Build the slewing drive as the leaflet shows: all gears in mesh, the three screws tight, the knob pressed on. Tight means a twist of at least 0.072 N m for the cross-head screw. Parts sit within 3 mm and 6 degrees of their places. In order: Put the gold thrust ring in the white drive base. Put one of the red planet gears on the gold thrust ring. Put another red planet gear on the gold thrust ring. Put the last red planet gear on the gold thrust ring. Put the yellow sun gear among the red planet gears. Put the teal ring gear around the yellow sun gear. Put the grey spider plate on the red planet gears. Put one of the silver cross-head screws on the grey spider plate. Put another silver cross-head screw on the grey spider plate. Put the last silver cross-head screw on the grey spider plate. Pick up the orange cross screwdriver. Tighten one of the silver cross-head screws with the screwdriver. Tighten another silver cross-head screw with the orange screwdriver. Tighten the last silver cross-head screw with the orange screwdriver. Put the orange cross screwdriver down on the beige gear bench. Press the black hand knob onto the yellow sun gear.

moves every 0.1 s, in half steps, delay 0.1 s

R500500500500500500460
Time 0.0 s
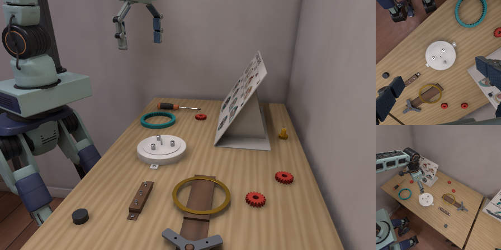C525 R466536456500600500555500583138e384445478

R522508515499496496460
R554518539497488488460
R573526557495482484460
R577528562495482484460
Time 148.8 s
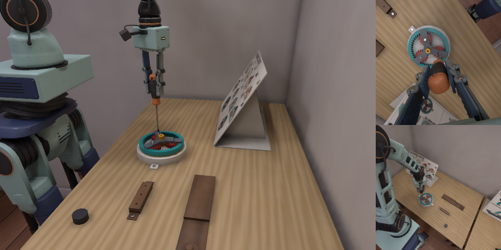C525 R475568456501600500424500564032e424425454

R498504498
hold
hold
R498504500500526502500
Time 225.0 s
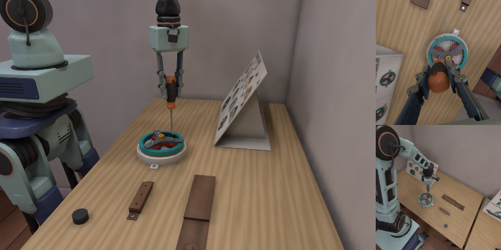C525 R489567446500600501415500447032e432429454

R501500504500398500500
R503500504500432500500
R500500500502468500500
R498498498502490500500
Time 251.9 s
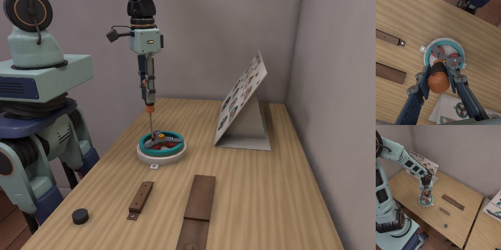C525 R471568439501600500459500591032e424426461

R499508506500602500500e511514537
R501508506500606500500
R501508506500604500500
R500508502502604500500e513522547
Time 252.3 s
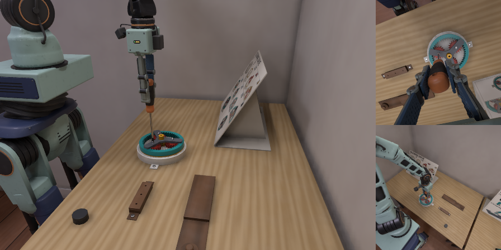C525 R471568440500600499534501594032e424428469

R502508502502604500500
R503508504500606500500
R507508505498606502500
R504508501500606500500
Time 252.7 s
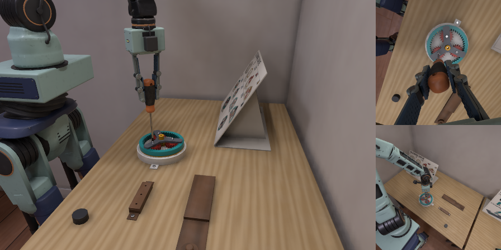C525 R471568441500600500591500542032e426432479

R504508501500606500500e516536556
R504510499500604500500
R504510501498604500500
R502508500498606500500e514546554
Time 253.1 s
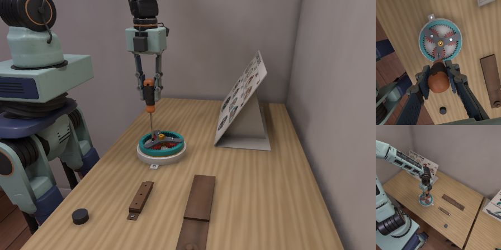C525 R472568442499600501593501464032e429439490

R502508500498604500500
R499508496500606500500
R499508496500606500500
R497508496500604500500e516552542
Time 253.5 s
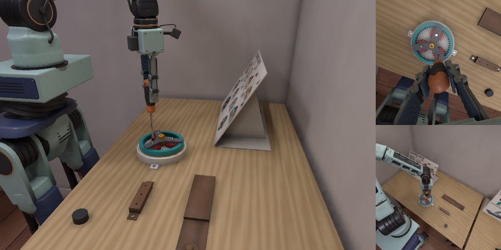C525 R473568442500600501538501408032e431448500

R500508498498604502500
R500508500498600502500
R500508498500566502500
R498508500500530500500
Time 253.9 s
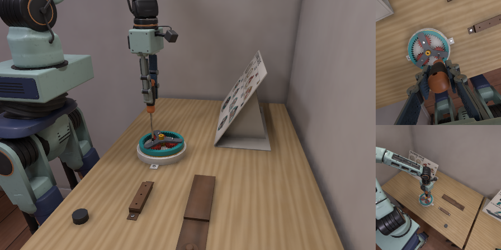C525 R474568441500600500466500406032e434458508

R498508500500510500500
hold
R498508500
hold
hold
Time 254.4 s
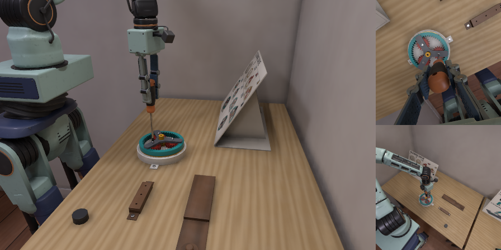C525 R474568441500600500458500409032e434459509

R498504500
R498500500
R498496500
R500492498502492502500
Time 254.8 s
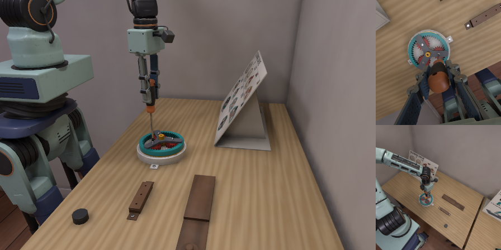C525 R474568441500600500459500409032e434459510

R500494502500454502500
R501498504500412500500e488466478
R501500504500394500500
R501500504500392500500
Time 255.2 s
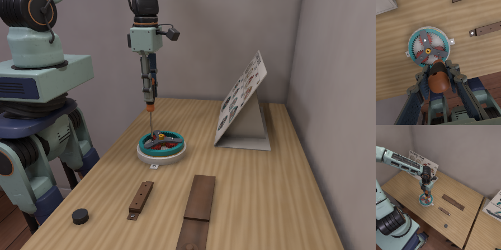C525 R473567442499600500492500400032e432455507

R501500504500392500500
R498500502502392500500e484454456
R496498503502390500500
R496498503500390500500
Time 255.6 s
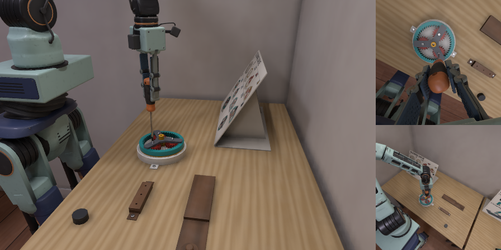C525 R472567442499600500568500426032e429445498

R496500503500392500500e487458450
R496500501500392500500
R496500501500390500500e490464445
R496500499502392500500
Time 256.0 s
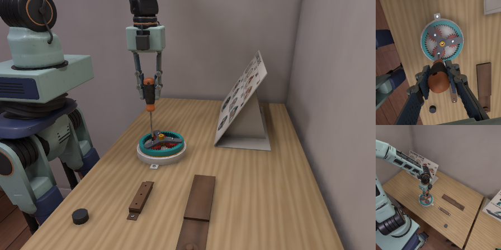C525 R471567442500600499600500501032e426435486

R495498497502392500500
R498498498500390500500e489478451
R498498498500392500500
R498500498500392500500
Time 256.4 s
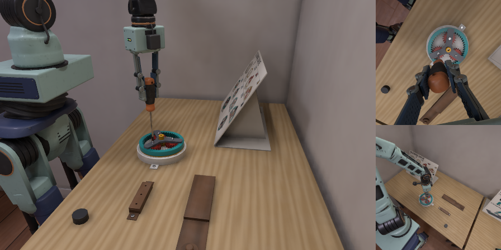C525 R471567441500600500567500575032e424429473

R499500496500392500500
R499500496500392500500e496492468
R499500496500392500500
R501500496500392500500
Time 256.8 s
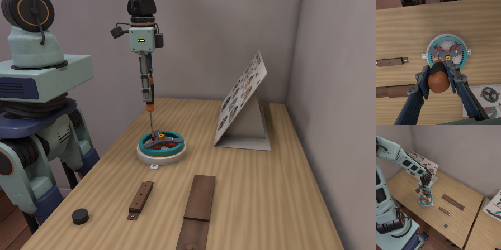C525 R471567440500600500490500600032e423426464

R501498496500392500500
R504498497500390500500
R504500499500392500500e501498482
R504500497500390500500
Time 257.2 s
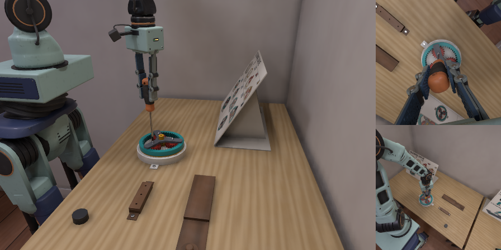C525 R472567439500600500420500560032e422425458

R504500499500392500500
R506500497502392500500
R504500499502392500500
R500500502500392498500e498498488
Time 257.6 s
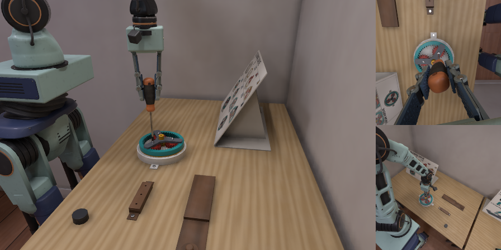C525 R473567440500600501402500481032e423425453

R500498502500390498500
R503498504500396500500
R502500502500432500500
R500500502500470500500
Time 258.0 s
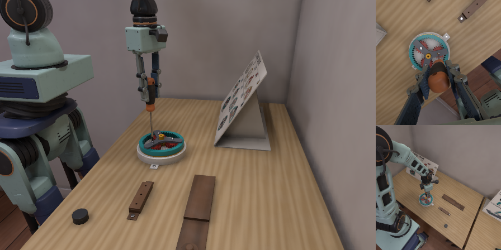C525 R474567441500600500446500416032e423425450

R498500502500490500500
R500500500
hold
R500500500500500500500
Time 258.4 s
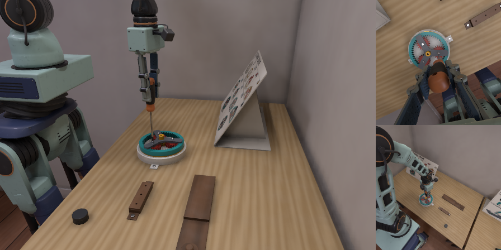C525 R473567441500600500458500409032e423425450

hold
R500502500
R502506498
R502508498
R500508500500502500500
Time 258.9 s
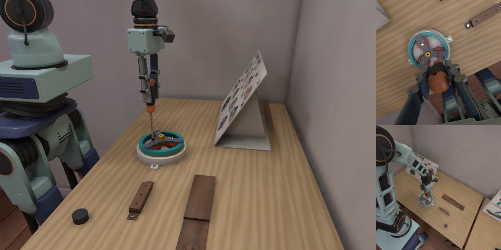C525 R474568441500600500458500409032e423425450

R498508500500514500500
R498508498500534500500
R496508499500566500500
R496508499500594500500
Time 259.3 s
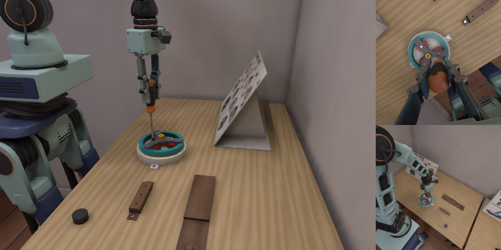C525 R474568441500600501442501418032e424425450

R498508498500606502500
R498508498500608502500
R494508501500608500500
R494508501500608500500
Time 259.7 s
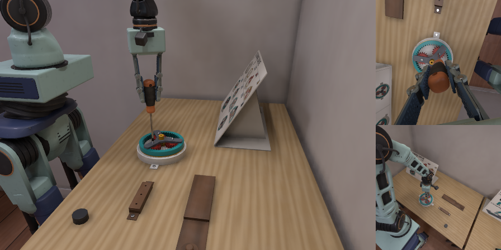C525 R473568439500600501401500483032e424425453

R496508503500608500500
R498508502500608502500
R497508505500608500500e508508531
R497508505500606500500
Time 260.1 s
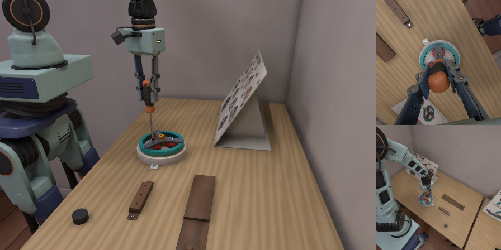C525 R472568439500600501420500560032e424425456

R497508505500608500500
R499508504500608500500
R499508504500608500500
R501508504500610500500e510514543
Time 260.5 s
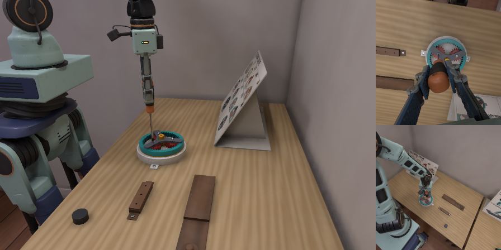C525 R471568439501600500488500599032e424426462

R501508504500608500500
R505508505498608502500
R507508505498606502500
R505508505498608500500e512524553
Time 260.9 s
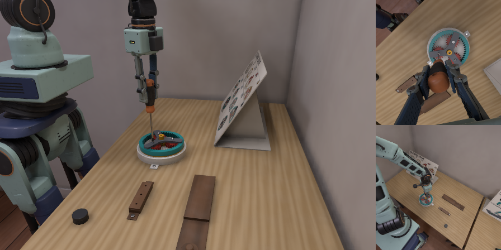C525 R471568440500600500564500577032e425429471

R503508504498610498500
R502508500500608498500e512530557
R504508499500608500500
R504508501498608500500
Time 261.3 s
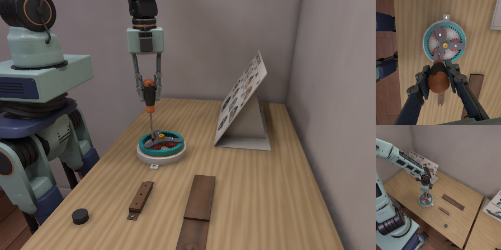C525 R471568441500600501600500506032e427434482

R505508503496606501500
R504508499498608500500
R504508497498608500500e518548554
R502508498498608500500
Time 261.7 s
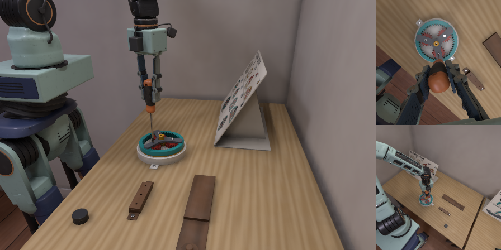C525 R472568442499600501573501432032e430442493

R500508498498608500500
R500508498498608500500e514552546
R500508498498608500500
R502508498498600502500
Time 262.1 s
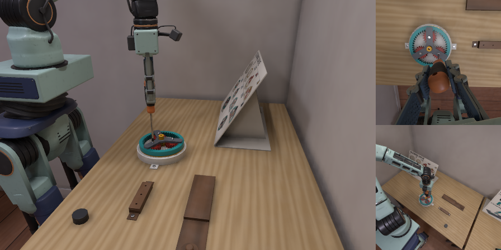C525 R473568441500600501501501400032e433451503

R498508500498570500500
R498508498500532500500
R498508498500512500500
R500508500
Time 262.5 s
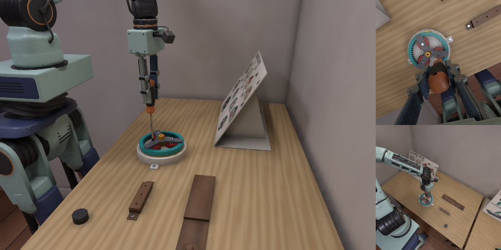C525 R473568441500600501460501409032e434457508

hold
hold
R500504500
R500498500
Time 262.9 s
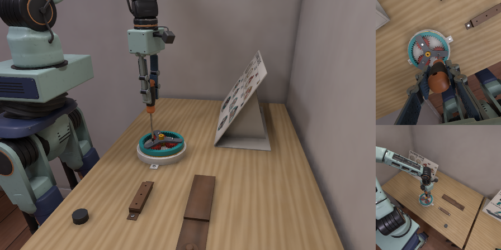C525 R474568441500600501459501409032e435457508

R500494500
R500492500500494500500e493502505
R500494502500454500500
R501498504500412500500
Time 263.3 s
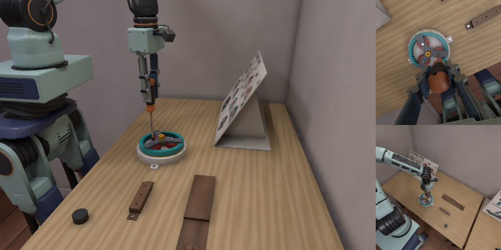C525 R473567441500600500465500406032e434457508

R501500506500394500500
R499500504500392500500e487454464
R499498504500392500500
R498500502500392500500
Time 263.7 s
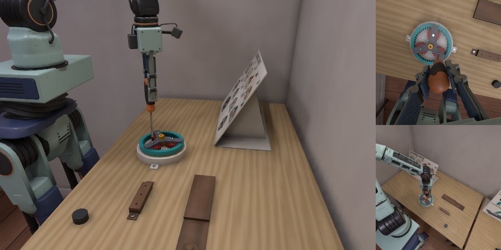C525 R473567442499600500542500409032e431448501

R498500502500392500500e485458450
R496498501502392500500
R494498501502390500500e486460446
R496500501500392500500
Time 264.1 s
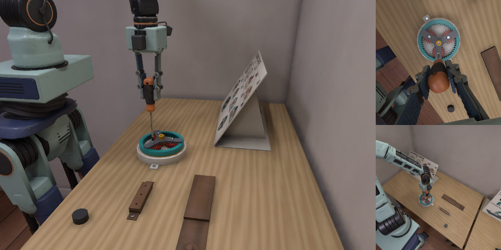C525 R472567442500600500595500470032e427438490

R496500501500392500500
R496500501500392500500
R498500498500392500500
R498500498500392500500e494480454
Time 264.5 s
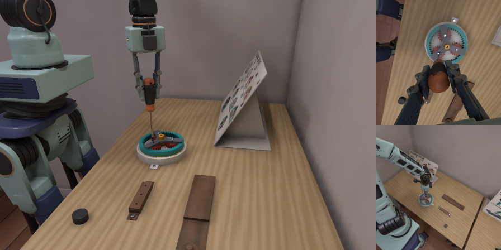C525 R471567441500600499586500550032e425431477

R498498498500392500500
R498498498500392500500
R497500496500392500500
R497500496500392500500e498492466
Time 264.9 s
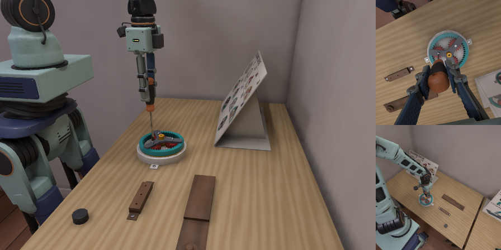C525 R471567440500600500521500598032e423427467

R499500496500392500500
R501500496500392500500
R503500495500392500500
R504498497500392500500e500500480
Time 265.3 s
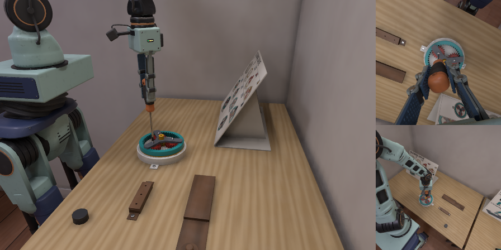C525 R472567439501600500442500582032e423425460

R504498497500392500500
R504500497500392500500
R504500497500390500500
R504500499500390500500
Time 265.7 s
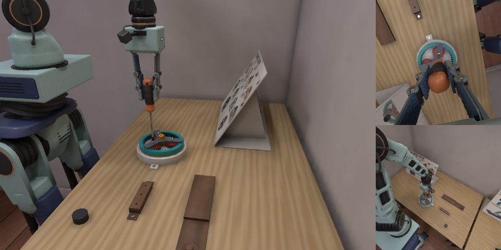C525 R473567439500600500401500513032e423425455

R504500501500392500500
R505500503500392500500e500500490
R504500501502392500500
R502500502502398500500
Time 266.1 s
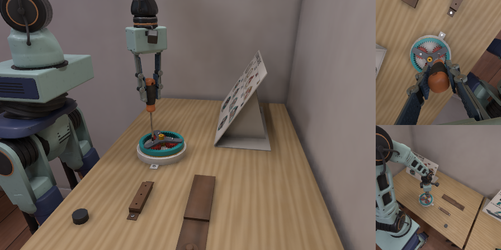C525 R474567440500600500423500436032e423425452

R502498502500430500500
R498498500500468498500
hold
R498500500500498500500
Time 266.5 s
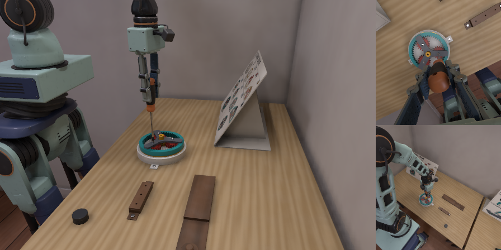C525 R473567441500600500459500409032e423425449

hold
hold
R500504500
R500506500
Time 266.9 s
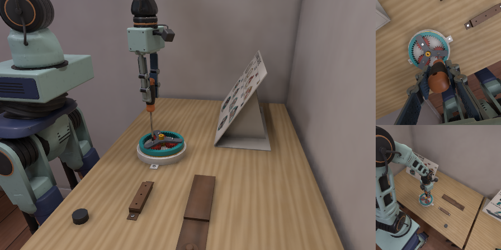C525 R473567441500600500459500409032e423425449

R500508500
R500508500500502500500
R498506500500516500500
R498508500500534500500
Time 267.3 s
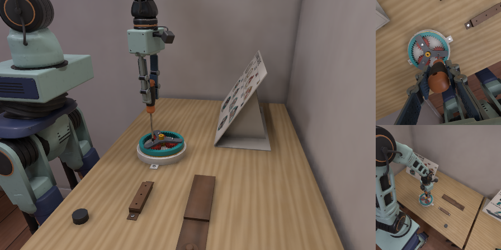C525 R474568441500600500457500410032e424425449

R498508498500564500500
R496508499500592500500
R496508499500606500500
R498508500500608502500
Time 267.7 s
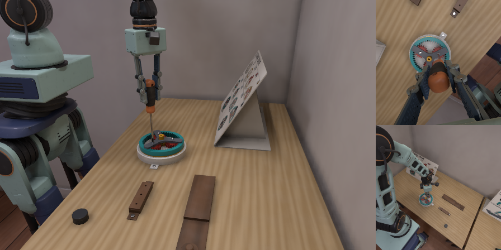C525 R473568440500600500416501446032e424425451

R498508500500608502500
R496508503500608500500
R496508503500606500500
R496508503500608500500
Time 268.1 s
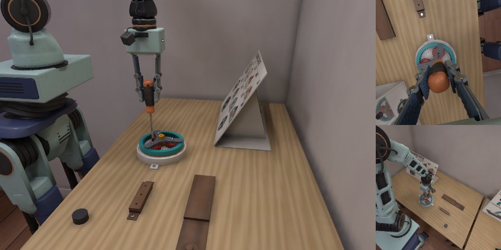C525 R473568439500600500403500523032e424425454

R496508503500610500500e505506526
R497508505500608500500
R499508504500606500500
R499508504500610500500e508508533
